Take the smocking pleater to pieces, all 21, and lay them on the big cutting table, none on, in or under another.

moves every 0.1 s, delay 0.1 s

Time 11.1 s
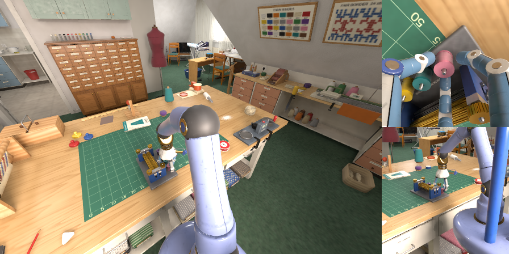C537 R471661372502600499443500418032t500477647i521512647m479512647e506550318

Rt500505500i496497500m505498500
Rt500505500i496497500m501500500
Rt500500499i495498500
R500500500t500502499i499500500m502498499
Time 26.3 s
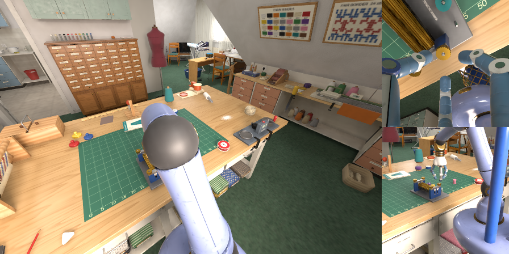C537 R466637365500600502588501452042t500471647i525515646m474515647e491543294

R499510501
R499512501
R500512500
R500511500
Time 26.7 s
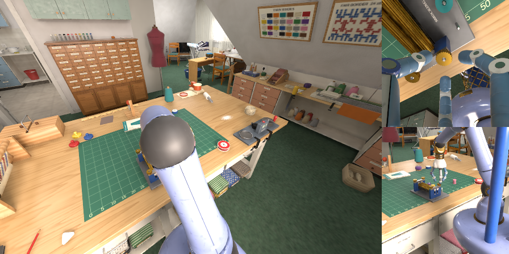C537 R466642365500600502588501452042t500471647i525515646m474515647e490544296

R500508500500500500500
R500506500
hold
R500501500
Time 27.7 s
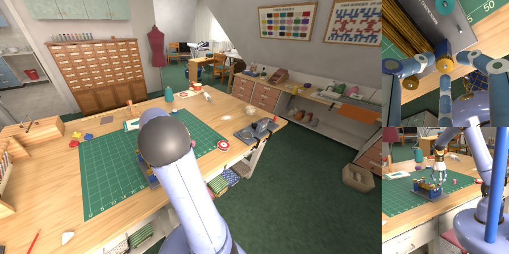C537 R465645365500600502588501452032t500476646i522512646m479512646e488545297

Rt500504500i496498500m504498500
Rt500505500i496498500m505498500
Rt500505500i496498500m504498500
R500500500t500505500i496498500m504497500
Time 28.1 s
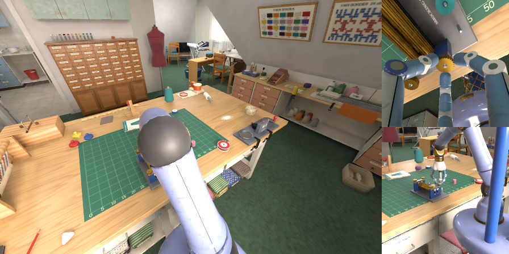C537 R465645365500600502588501452023t500481647i518510647m482510647e488545297

Rt500499500i496498500m500500499
Rt500503498i497498498m504497498
Rt500508496i491495495m510494495
Rt500512495i489494494m513492494
Rt500510496
Ri490494495
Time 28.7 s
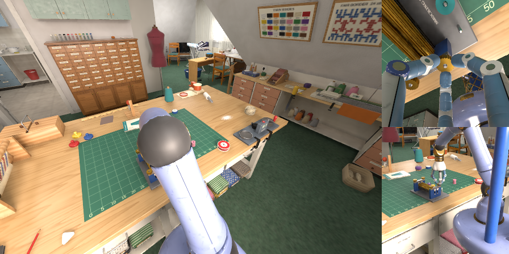C537 R465645365500600502588501452019t500483646i515509646m484510646e488545297

R500501500500499500500t500506498i495497498m507495497
R500502500500494500500t500504499i499498500m504496498
R500503501500487500500t500502499i496497498m505497497
R500503501500479500500i495497498m507496497
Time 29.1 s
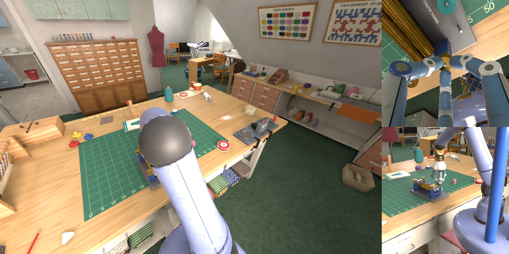C537 R465644365500600502592501460012t500488645i512508645m486508645e489544297

R500503501500472500500t500503498i494496497m508495496
R499503501500465500500t500504498i493495496m509495496
R499503501500460500500t500505498i492495496m510494495
R499503501500458500500t500506497i491494495m511494494
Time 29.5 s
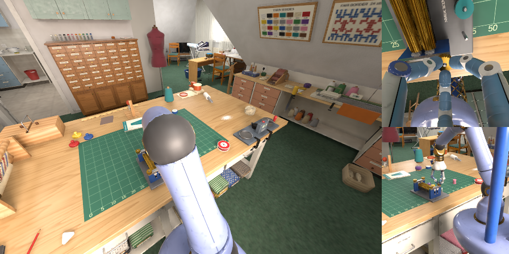C537 R465644366499600502600501508012t500487644i512508645m486508645e491544298

R499503500500458500500t500507497m512493494
R499503500500462500500t500508497i489493494m513493493
R499503500500468500500t500509496i489493493m514492492
R499504500500475500500
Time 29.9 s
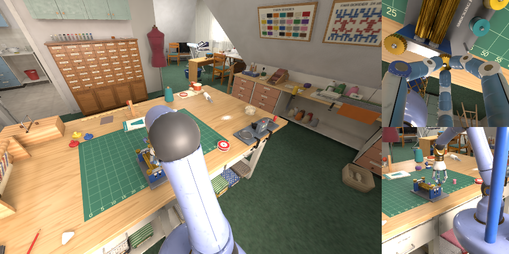C537 R464644367498600501581501558012t500488645i512508645m486508645e493544299

R500504500500482500500
R500504500499490499500
hold
R500504500500499500500
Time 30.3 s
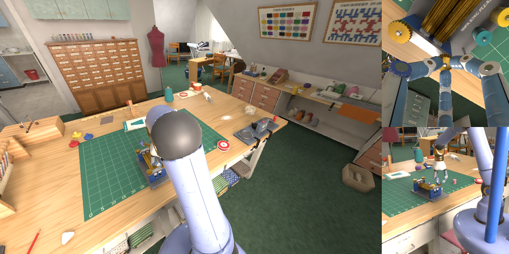C537 R464644367499600500570501571012t500488645i512508645m486508645e493544300

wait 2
Rt500508496
Rt500503498i494495496m509495495
Rt500494501i503501500m499501500
Rt500487502i509505502m492505501
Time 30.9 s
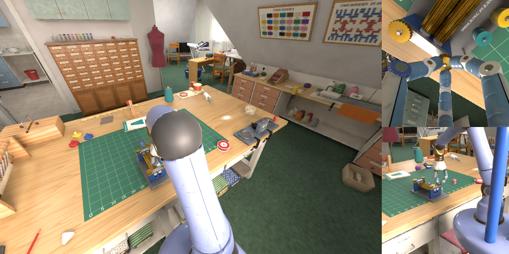C537 R464644367498600501570501572013t500487644i512508644m486508645e493544300

Rt500486503i511506503m491506502
Rt500485503i511506502m489506502
Ri505503501m495503501
Rt500499500i501500500m499501500
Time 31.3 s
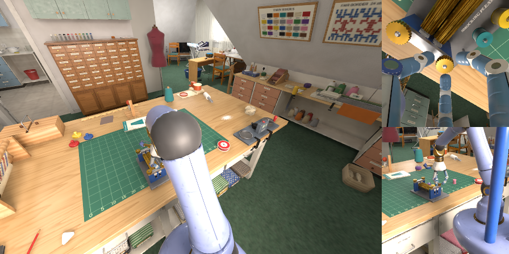C537 R464645366499600501570501572038t500472647i523514647m477514647e493544300

Rt500502500
Rm501499500
hold
hold
hold
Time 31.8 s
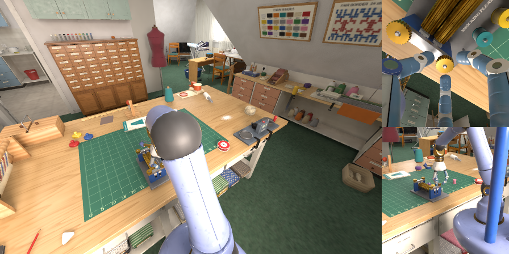C537 R464645366498600501570501572036t500474647i523513647m477513647e493544300

R500501500
hold
R500502500
R500502501
hold
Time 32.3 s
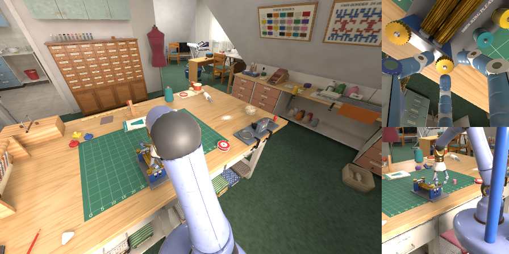C537 R464646367499600501570501572036t500474647i523513647m477513647e493544300

R500500500
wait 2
Rt500503500i497499500m502499500
Rt500505500i495498500m504498500
Rt500505500m504498500
Rt500505500i496497500m504498500
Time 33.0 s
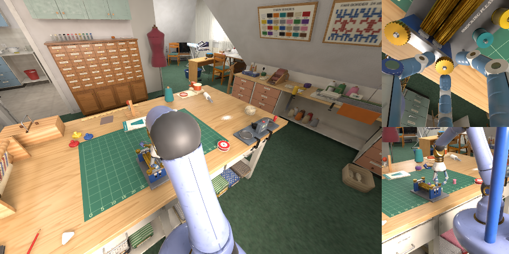C537 R464646367498600501570501572030t500477647i520512647m479512647e493544300

Rt500505500i496497500m504497500
Rt500505500i496497500m504497500
Rt500500499i495497500m501500500
Rt500503498i496498498m504498498
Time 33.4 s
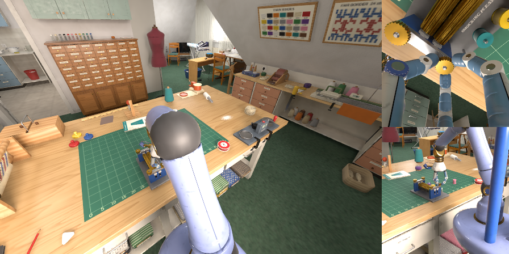C537 R464646367498600501570501572023t500480647i516509648m482510647e493544300

Rt500509496i490494495m510494495
Rt500513495i486492492m515491492
Rt500510496i489494494m512493494
R500500500500499500500
R501500500500493500500i489493494m512492494
R501500499500486500500t500510496
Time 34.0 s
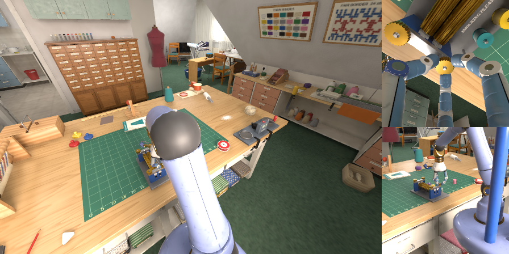C537 R464646367498600501568501573020t500482646i515509647m483510647e493544300

R501500499500477500500
R501500499500469500500t500512495i487492492m514492492
R502500500500463500500t500513494i485491491m515491491
R502500500500458500500i484490491m516490491
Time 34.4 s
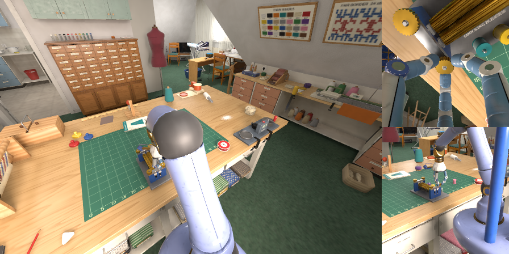C537 R464646366498600500544500590020t500482646i515509647m484510646e494544300

R501500500500457500500m515490492
R501499500500457499500
R501499500500457499500
R501499500500456500500
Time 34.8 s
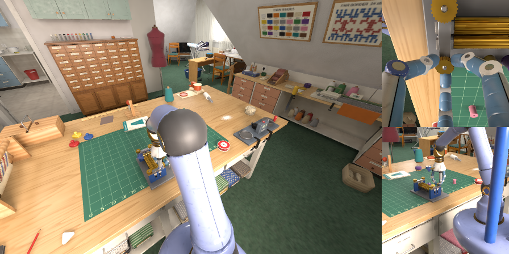C537 R463646366499600499476500597020t500482646i515509646m484510646e497544302

R502499501500456500500
R502499501500456500500
R501499501500456500500
R501499501500457500500
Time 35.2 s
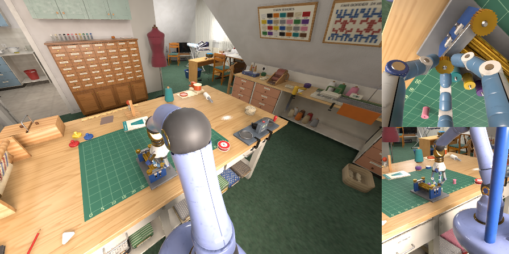C537 R462646365499600498422500563020t500482646i516509647m484510646e499544303

R501499501500461500500
R501499501500465500500
R501499501500472500500
R501499501500480500500
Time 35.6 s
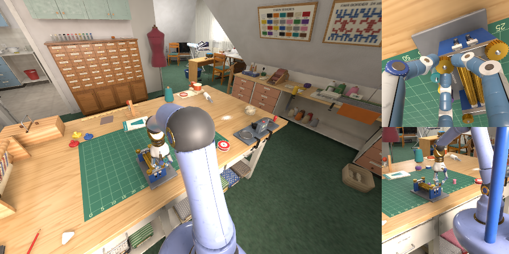C537 R462646364500600498401500513020t500482646i515509647m484510646e501544304

R501499501501490500500i484490490m514489491
hold
R501499502500499500500
hold
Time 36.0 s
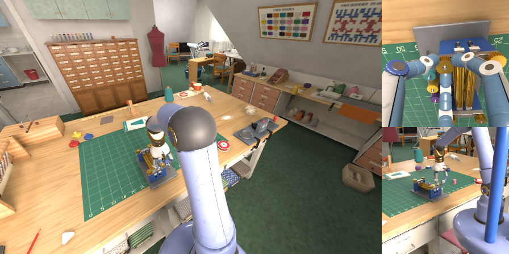C537 R463646364500600499400500500020t500482646i515509646m484510646e501544304

hold
R500499501500494500500
R500499501500486500500
R500499502501477500500
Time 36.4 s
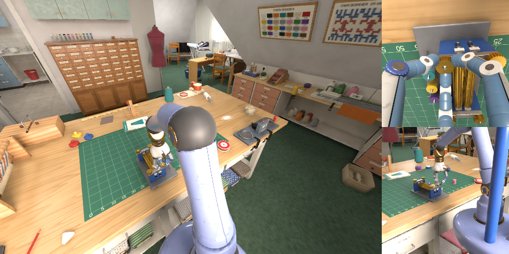C537 R463646364501600498400500493020t500482646i515509646m484509646e501544305

R500499502501470500500
R501499501500464500500
R500499501500460500500
R500499502500459500500
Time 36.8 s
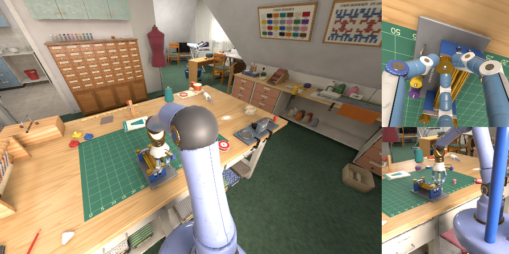C537 R463646363501600499414500449020t500482646i515509646m484509646e503544305

R500499501500458500500
R500499501500457500500
R500499501500457501500
R499499501500458501500
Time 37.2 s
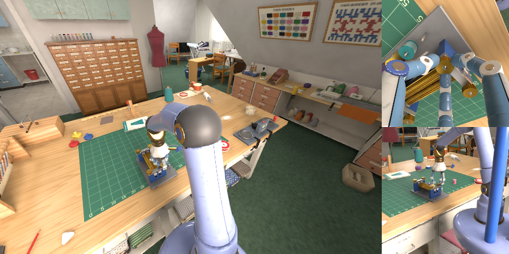C537 R464646363502600499460500408020t500482646i515509646m484509646e505544307

R499499501501459500500
R499499501501461500500
R499498500500466500500
R499498500500474500500
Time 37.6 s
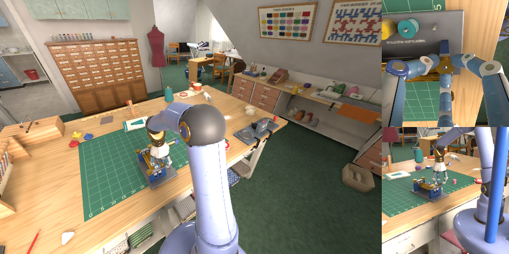C537 R465646364502600501517501401020t500482646i515509646m484509646e507544308

R499499500500482500500
R499499500500490501500
hold
hold
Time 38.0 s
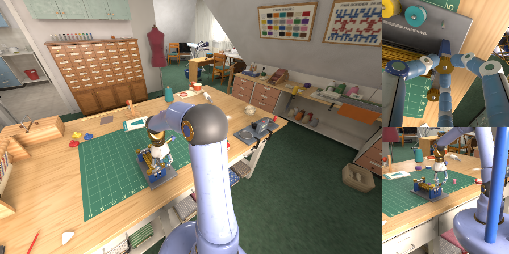C537 R465646364501600501538501408020t500482646i515509646m484509646e508544308

R499498500
R499497500
R498496500
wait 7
R498498500500500500500t500511496i488491493m512491494
R498500500t500504499i495496498m505497498
Rt500499500i501500500m499500500
R499500500500502500500i501501500m499500500
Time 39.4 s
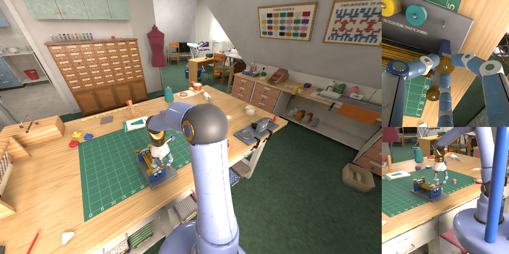C537 R465646364501600501539501408021t500482647i516509647m483510647e508544308

R499500500500508500500t500498499i501501499m498500499
R500500500500516500500t500498499i501501499m498501499
R500500500500526500500t500495500i504502500m495502500
R500500500500534500500t500494500i505503500m495503500
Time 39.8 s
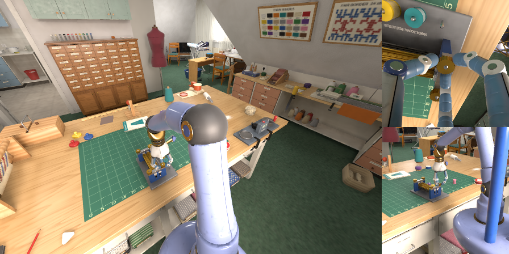C537 R465646364501600501523501403026t500479646i518511646m481511646e507544308

R500500500500542500500i504502500m497502500
R501500500500547500500t500498500m499501500
R500499500500549500500
R500499500500550500500
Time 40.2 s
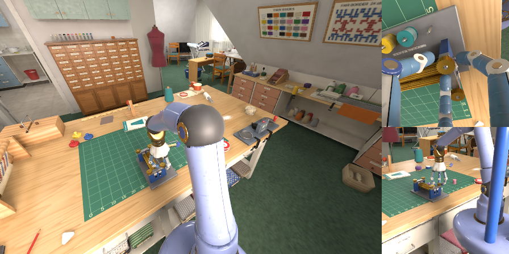C537 R464646363501600500461501408035t500474646i522513646m478513646e505544306

R500500500500550500500
R500500500500550500500
R500500500500550500500
R500500501500550500500
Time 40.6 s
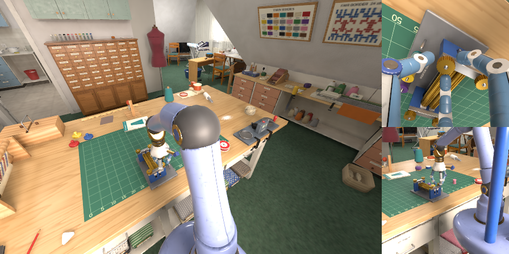C537 R463646364501600499409501459035t500474646i522513646m478513646e502544305

R500500500500550500500
R500500500499550500500
R500500500500550500500
R500500500500550500500
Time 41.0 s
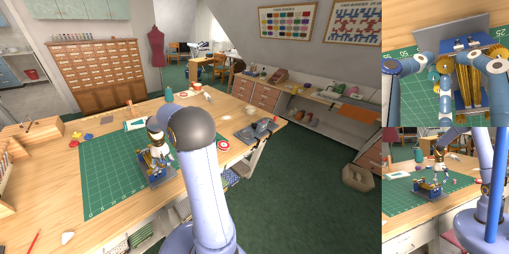C537 R462646365500600498405501532035t500474646i522513646m478513646e500544304

R501500500500549500500
R501500500500550500500
R500500500500550500500
R500500500500550500500
